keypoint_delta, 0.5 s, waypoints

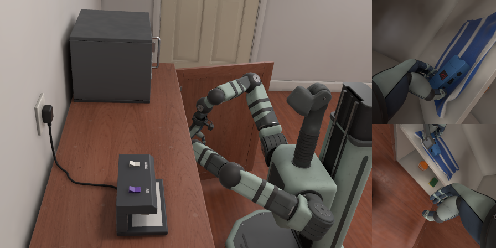R 131 962 1457, 46 88 11, -89 46 -2, 30, tips 13 18 105, 17 61 106, 4 61 105, -11 61 102. L -60 1056 1287, -15 99 4, 98 15 -10, 38, tips 12 -12 104, 19 -62 106, 4 -63 105, -11 -64 102. Camera 1512, 4 51 86, 100 -8 0

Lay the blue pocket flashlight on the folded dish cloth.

R500500501500500498500500498t500500500i500501499m500500500 L528458497509502499491499501t500503500i499493499m500494500r501494500
